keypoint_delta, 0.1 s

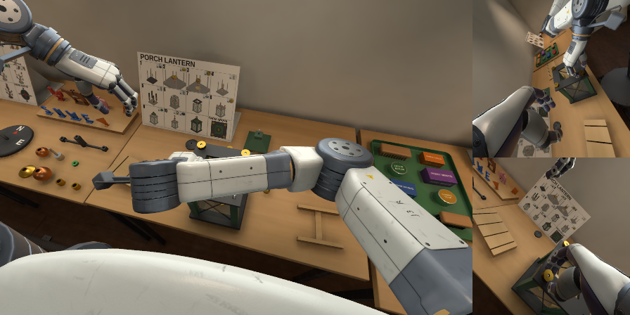R -132 469 249, 0 100 0, 2 0 100, 15, tips 6 32 123, 24 63 125, 6 61 124, -10 43 56, -22 42 51. L -294 347 386, 0 100 0, -100 0 -1, 44, tips 15 -17 124, 24 -77 125, 6 -76 125, -10 -40 66, -21 -39 59. Base. Head 14 55. Camera 1454, 0 82 57, 100 0 0

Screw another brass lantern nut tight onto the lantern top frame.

R497499500501501491501501509t503494500i500506500m500507501r500500500l500500500 L499500500505501500496501500t500500500i500500500m500500500r500500500l500500500 B500500500
